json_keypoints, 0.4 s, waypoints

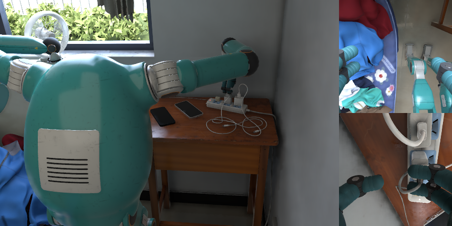R 591 -458 828, 17 -5 -99, -92 36 -17, 27, tips 0 -23 129, 12 22 131, -12 21 131. L 368 277 892, 0 0 -100, 1 -100 0, 95, tips 0 57 146, 12 -56 146, -12 -56 146. Base. Camera -945 -409 1585, 86 14 -50, 13 -99 -5
{"right": {"points": [571.4, -452.3, 946.4, 612.9, -466.5, 832.3, 569.6, -449.7, 824.1], "thumb": [0.0, -22.5, 129.4], "index": [11.5, 22.2, 131.1], "middle": [-11.5, 21.3, 130.6]}, "left": {"points": [367.3, 276.8, 1011.8, 368.0, 218.8, 891.9, 367.1, 334.2, 891.7], "thumb": [0.0, 56.7, 145.5], "index": [11.5, -55.8, 146.3], "middle": [-11.5, -55.8, 146.3]}, "base": [0.0, 0.0, 0.000]}

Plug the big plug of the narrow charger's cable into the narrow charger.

{"right": {"points": [566.1, -451.4, 930.3, 612.4, -468.7, 817.2, 559.2, -448.3, 807.1], "index": [11.5, 30.0, 135.1], "middle": [-11.5, 32.8, 137.0]}, "left": {"points": [368.6, 275.7, 1011.7, 369.1, 217.7, 891.7, 368.2, 333.5, 891.7], "thumb": [0.0, 56.4, 146.3], "index": [11.5, -56.2, 146.2], "middle": [-11.5, -56.2, 146.2]}, "base": [0.1, 0.0, 0.000]}
